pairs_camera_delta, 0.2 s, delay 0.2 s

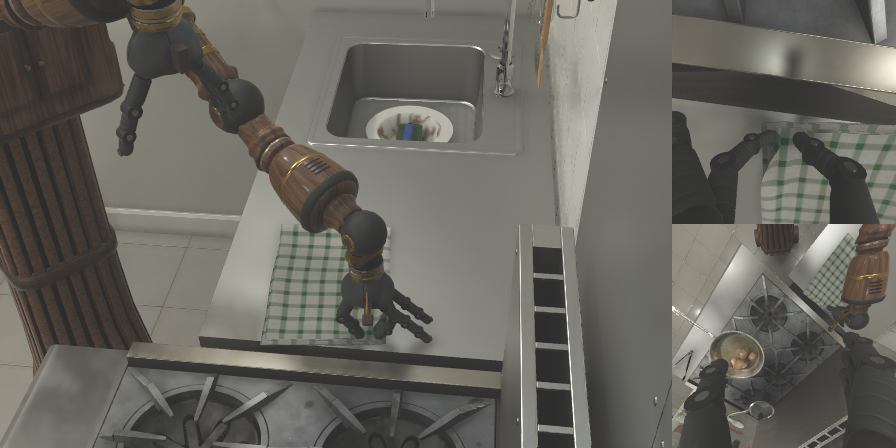R -208 -133 1173, 4 77 64, 80 -41 43, 126, tips 0 -75 145, 23 74 147, 0 74 147, -23 74 147. L 62 194 1619, 7 77 64, -99 -1 12, 19, tips 0 19 145, 23 -102 129, 0 -17 147, -23 -103 129. Camera 1225, -4 -77 -64

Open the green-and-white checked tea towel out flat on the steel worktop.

R: position x=+0 y=+0 z=+0 | L: position x=-5 y=+0 z=+1 grip=-19 thumb thumb_x=+0 thumb_y=-5 thumb_z=+0 index index_x=+0 index_y=-1 index_z=-1 middle middle_x=+0 middle_y=+8 middle_z=+0 ring ring_x=+0 ring_y=+0 ring_z=+0
